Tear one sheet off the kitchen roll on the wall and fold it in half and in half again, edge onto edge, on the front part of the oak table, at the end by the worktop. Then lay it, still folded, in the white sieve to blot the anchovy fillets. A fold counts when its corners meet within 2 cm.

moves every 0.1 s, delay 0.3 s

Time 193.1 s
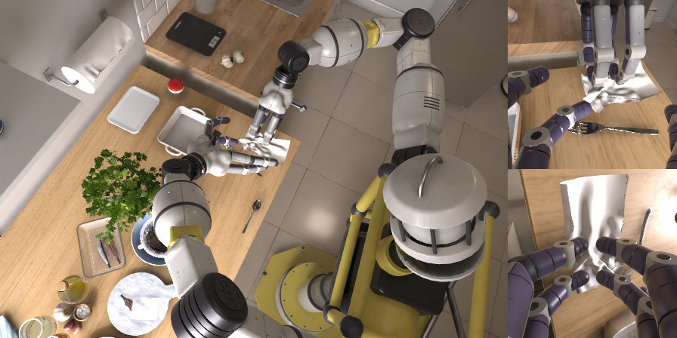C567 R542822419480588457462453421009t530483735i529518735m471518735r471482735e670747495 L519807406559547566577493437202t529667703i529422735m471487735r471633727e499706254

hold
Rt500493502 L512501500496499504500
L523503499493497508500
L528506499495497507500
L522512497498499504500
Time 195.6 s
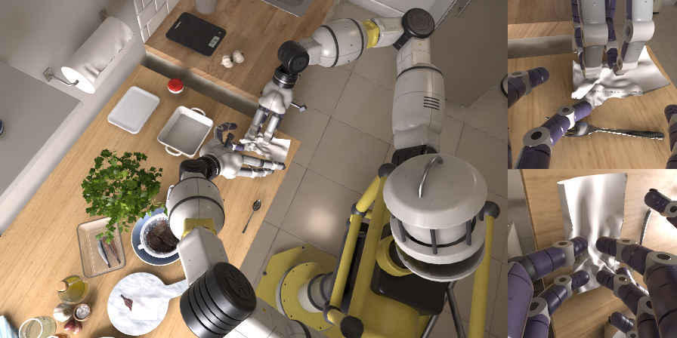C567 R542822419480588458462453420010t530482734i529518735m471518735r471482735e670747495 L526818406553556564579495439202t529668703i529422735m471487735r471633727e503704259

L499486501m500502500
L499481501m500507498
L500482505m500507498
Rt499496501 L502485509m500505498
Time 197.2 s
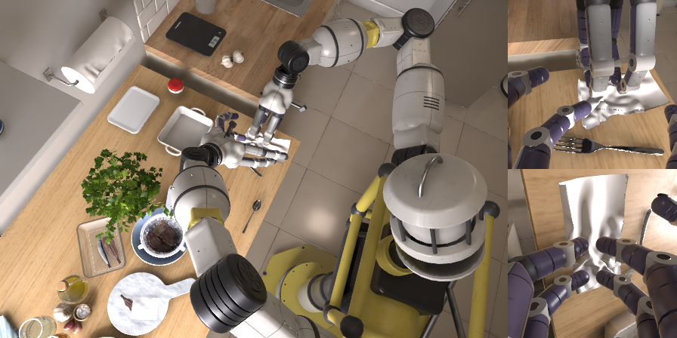C567 R542822419480588457462453420009t529483734i529518735m471518735r471482735e670747495 L527810413553556564579495439202t529667703i529422735m471487735r471633727e508700263

Rt501496501 L498509496
L498509495
L498510494
L498508495
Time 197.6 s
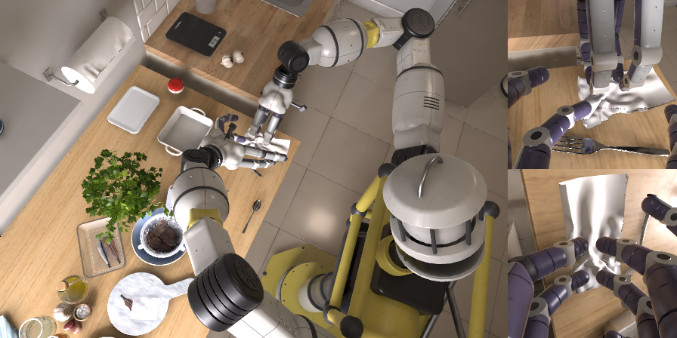C567 R542822419480588457462453420009t529483735i529518735m471518735r471482735e670747495 L527814413553556564579495439202t529667703i529422735m471487735r471633727e507702263

Rt500496502 L498506495
L499504497
L499503498
Rt499496502 L499502498
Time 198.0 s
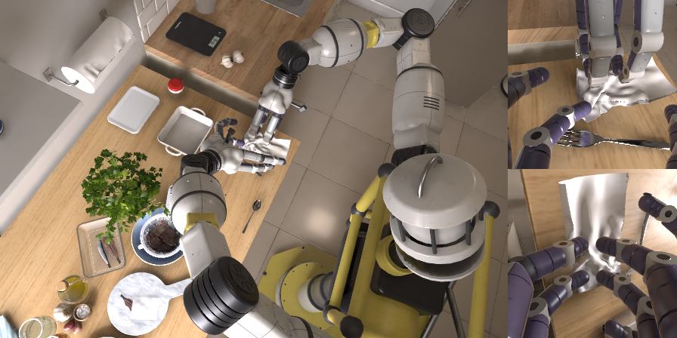C567 R542822419480588457462453420010t530483734i529518735m471518735r471482735e670747495 L526818411553556564579495439202t529667703i529422735m471487735r471633727e505704262

L499502496
L499502495
L500502496
L500502497m500501500
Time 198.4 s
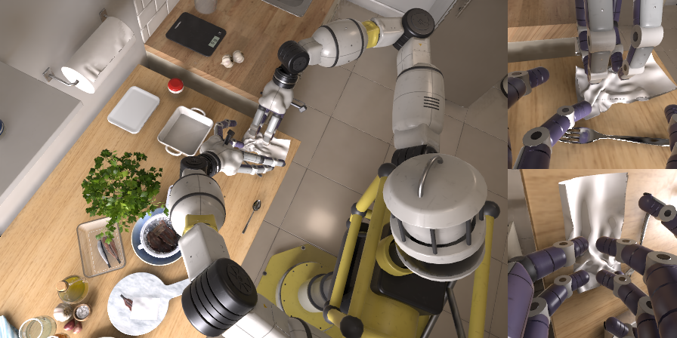C567 R542822419480588457462453420009t529483734i529518735m471518735r471482735e670747495 L526818409553556564579496439202t529667703i529422735m471487735r471633727e504705261

hold
L500499499
L499494499m500502499
Rt500496501 L498486500m500501499
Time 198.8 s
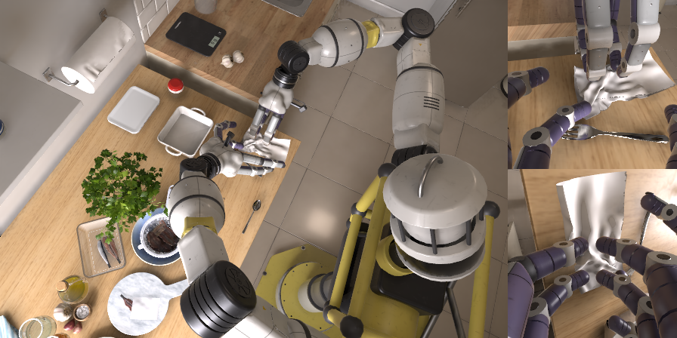C567 R542822419480588457462453420010t529483734i529518735m471518735r471482735e670747495 L526818408552556565579496439202t529667703i529422735m471487735r471633727e503704260

L495481500m500499500
L489479500
L484479499
L488487500
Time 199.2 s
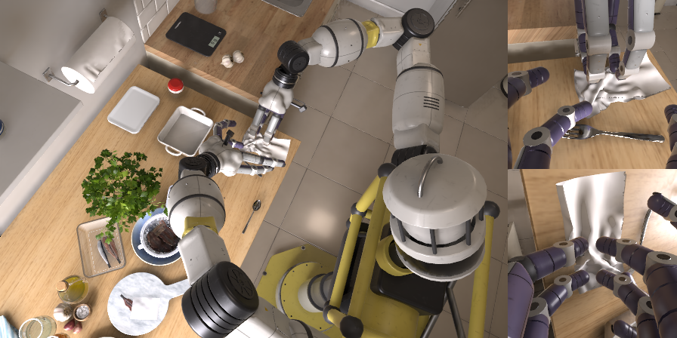C567 R542822419480588457462453420010t529482734i529518735m471518735r471482735e670747495 L525814408552556564579495439202t529667703i529422735m471489734r471633727e504702259

L496495500
Rt501496502 L501501501
hold
Li500487499r500510494
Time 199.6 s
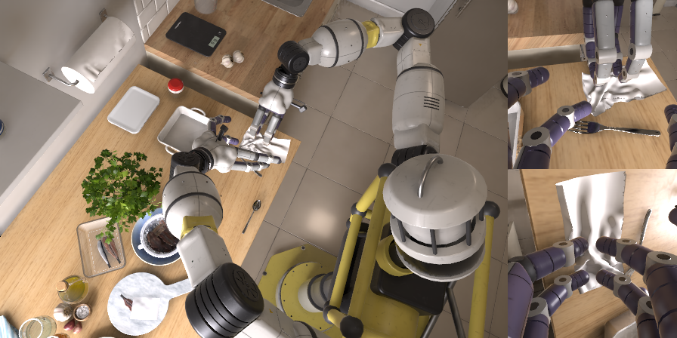C567 R542822419480588457462453420010t529482734i529518735m471518735r471482735e670747495 L520807407552556564579495439202t529667703i529422735m471487734r471633727e506698258

Rt500496502 Li500488500r500516490
Li500483497r500516490
Li500483497r500515489
Li500483496r500515488
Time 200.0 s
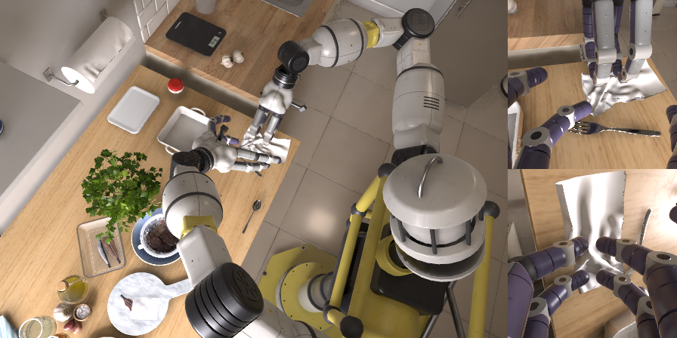C567 R542822419480588457462453420010t530482734i529518735m471518735r471482735e670747495 L520808407553556564579495439202t529667703i529415735m471487734r471639724e506698258

Li500483495r500512490
Lt500499501i500483495
Li500483494r500503498
Lt500498501i500484493
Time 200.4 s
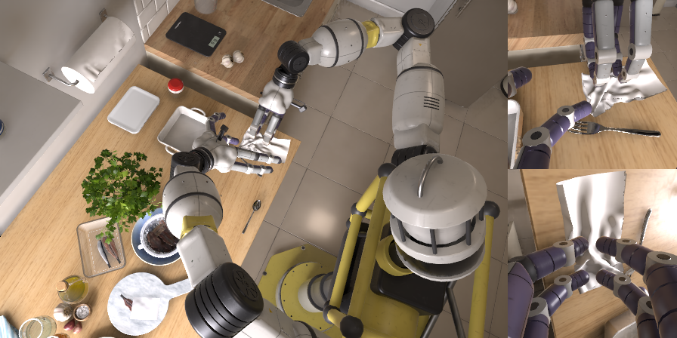C567 R542822419480588457462453420010t530483734i529518735m471518735r471482735e670747495 L520808407553556564579495439202t529668703i529395731m471487734r471659710e506698258

Rt499496502 Li500487495
Lt500498501i500491497
Lt500497502i500494498
Lt500496502i500494498
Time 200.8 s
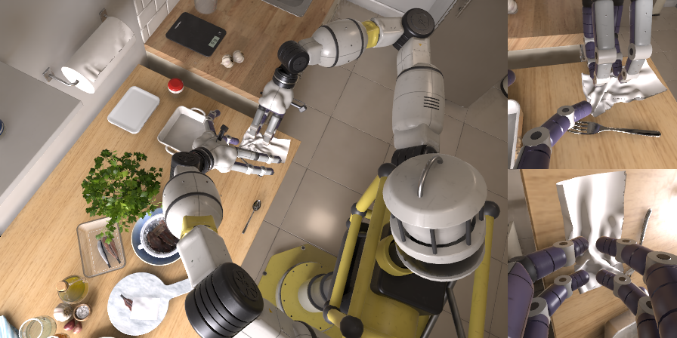C567 R542822419480588457462453420009t530483734i529518735m471518735r471482735e670747495 L520808407553556564579495439202t529666704i529374723m471487734r471664706e506698258

R500501500t500490502i500505500m500505500r500495500 Lt500496502i500494498
R501495502t500475501i500517500m500517500r500483500 Lt500496502i500495498
R503487503t500460499i500528500m500528500r500472500 Li500495498
R511481504498500501500t500453497i500531500m500531500r500469500 Li500495498
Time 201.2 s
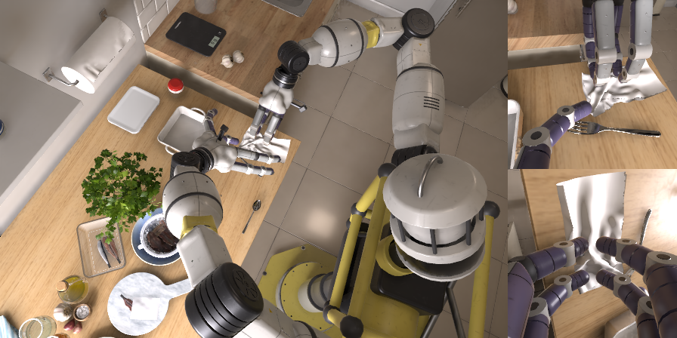C567 R542822419480588457462453420010t529483735i529518735m471518735r471482735e670747495 L520808407553556564579495439202t529661707i529364720m471487734r471664706e506698258

R520479504496500502500t500464497 Li500495499
R530481504494500503500t500493500 Li500496498
R537483504493500503500t500512502r500497500 L502500500i500495498
R540483503492500503500t500516502 L507498498499502500500i500495497
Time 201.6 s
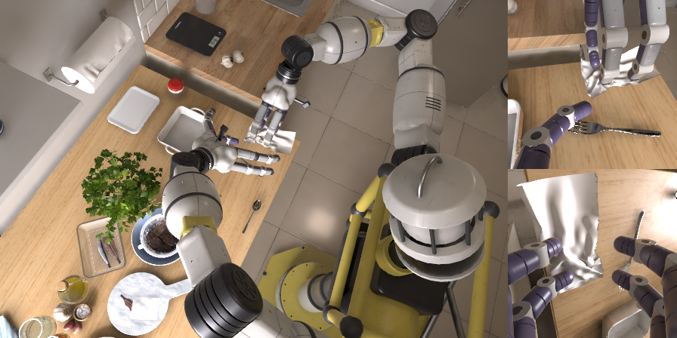C567 R545815420479587456462451421089t529435733i529549735m471549735r471451735e673748495 L520808407553556564579495439202t529658708i529357718m471487734r471664706e506698258

R541485503491499504500t500510501 L515495497499505500500i500495498
R542491504489499504500e549541482 L520494496500506500500i500496498
R543498506487499505500e550549477 L524495496500506500500i500496498
R540508508485498506500e551553472 L525497497499505500500i500495497
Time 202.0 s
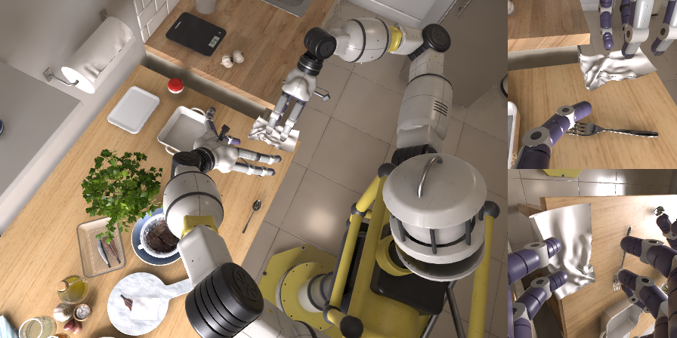C567 R559808422474582450464443426088t529441734i529555735m471555735r471445735e693760492 L521807407553556564579495438202t529658708i529352716m471487734r471664706e506698258

R536518509483498507500 L525498499499504500500i500495497
R534523510483499507500 L526500499i500495497
R534524510483499506500 L526501499i500496497
R534523510484499506500e533537465 L522500499i500496497
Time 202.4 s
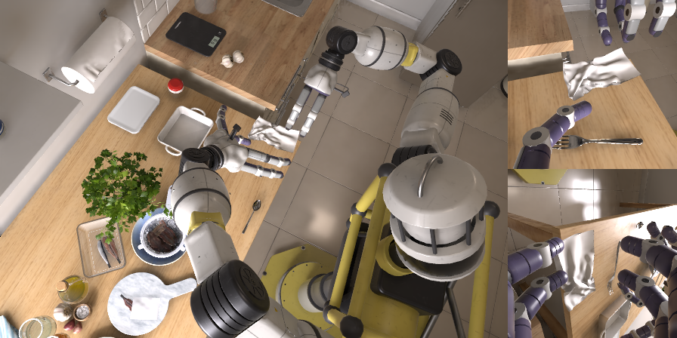C567 R577807424467568434472426438084t529445735i529555735m471555735r471445735e716781483 L532805405558556559573495432202t529658708i529345712m471487734r471664706e509695259

R533524510485499507500e528536465 L516501500i500496497
R531523509486500507500e523531467 L509501500
R528521508487499505500e518523473 L503500500i500497498
R523516506490499504500
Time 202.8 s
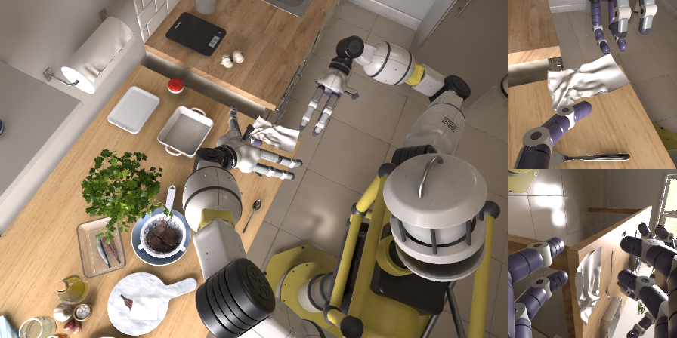C567 R590815428462548421480412457084t529445735i529555735m471555735r471445735e734799467 L542805405558556558573495432202t529658708i529340709m471487734r471664706e511693260

R515511504493499502500
R508506502497499500500
hold
hold
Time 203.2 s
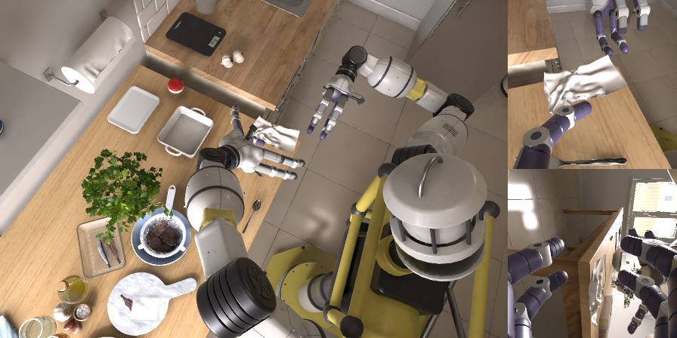C567 R602823432457525413490403477084t529445735i529555735m471555735r471445735e744812454 L544805405559556558573495431202t529658708i529336706m471487734r471664706e512692260

hold
L505501506500499500500
L509502513
L514504519500498500500
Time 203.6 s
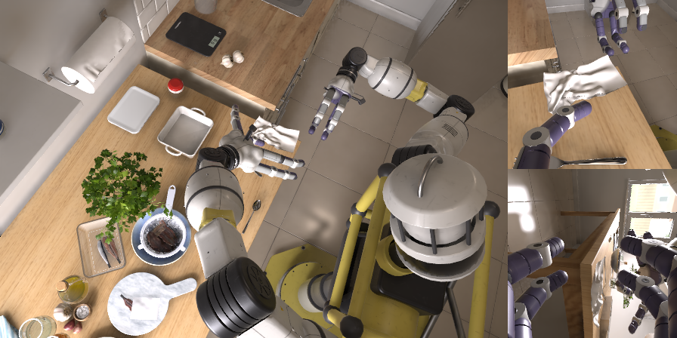C567 R604824432458524413490403478084t529445735i529555735m471555735r471445735e744812453 L544805405559556558572495431202t529658708i529336706m471487734r471664706e512693260

L517505522500497500500
L518507523501497500500
L516509522501497500500e500513513
L513516518e493520510
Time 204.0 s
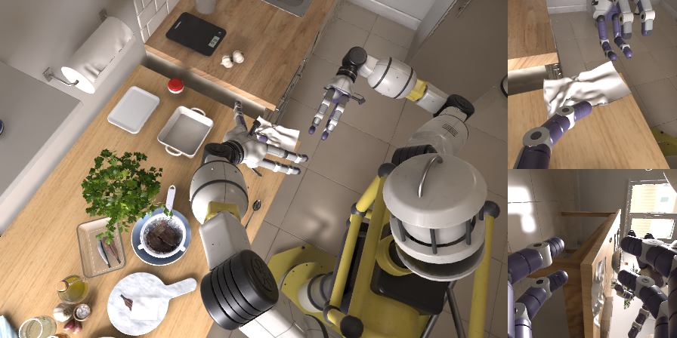C567 R604824432458524412489403478084t529445735i529555735m471555735r471445735e744812453 L548807412558556559574494433202t529658708i529336706m471487734r471664706e513694264

L509522513e491522509
L504520508e492518506
L502516504501499500500e493513503
L501512501e494509500
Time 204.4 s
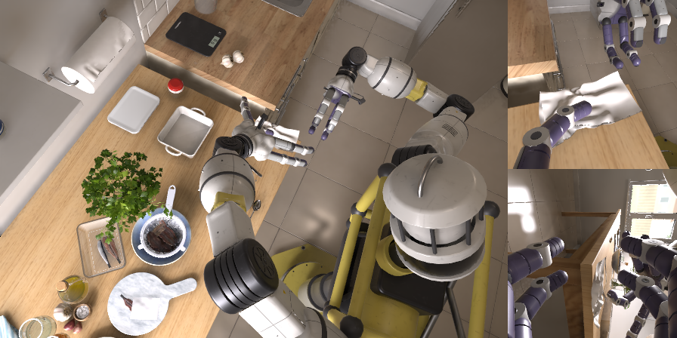C567 R604824432458524412489403478084t529445735i529555735m471555735r471445735e744812453 L554811420557556560575494434202t529658708i529336706m471487734r471664706e514699271

L501509499
L504504495
L509503490
L513503488499501500500m500501501
